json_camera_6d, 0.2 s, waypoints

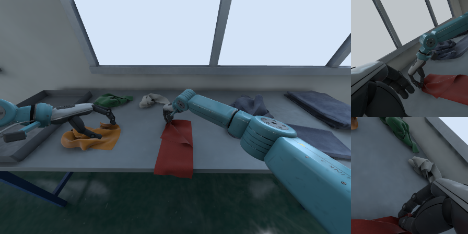R -36 19 658, -4 73 68, -58 -57 58, 0, tips 18 44 123, 25 54 125, 4 48 123. L -245 40 408, 46 64 62, -54 75 -37, 46, tips 15 -16 124, 21 -77 125, 4 -77 125. Base. Head 0 40. Camera 466, 0 -77 -64
{"right": {"position": [-0.036, 0.019, 0.658], "rotation": [-0.817, 0.371, -0.442, -0.576, -0.574, 0.582], "gripper": 0.000, "thumb": [0.018, 0.044, 0.123], "index": [0.025, 0.054, 0.125], "middle": [0.004, 0.048, 0.123]}, "left": {"position": [-0.245, 0.040, 0.408], "rotation": [0.702, 0.165, -0.693, -0.543, 0.753, -0.372], "gripper": 0.046, "thumb": [0.015, -0.016, 0.124], "index": [0.021, -0.077, 0.125], "middle": [0.004, -0.077, 0.125]}, "base": [0.000, 0.000, 0.000], "head": [0.000, 0.699]}

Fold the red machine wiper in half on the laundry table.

{"right": {"position": [-0.036, 0.020, 0.658], "rotation": [-0.817, 0.371, -0.441, -0.575, -0.575, 0.582], "gripper": 0.000, "thumb": [0.019, 0.066, 0.111], "index": [0.020, 0.036, 0.117], "middle": [0.005, 0.043, 0.120]}, "left": {"position": [-0.245, 0.040, 0.408], "rotation": [0.702, 0.164, -0.693, -0.543, 0.753, -0.372], "gripper": 0.047, "thumb": [0.015, -0.016, 0.124], "index": [0.021, -0.077, 0.125], "middle": [0.004, -0.077, 0.125]}, "base": [0.000, 0.000, 0.000], "head": [0.000, 0.699]}
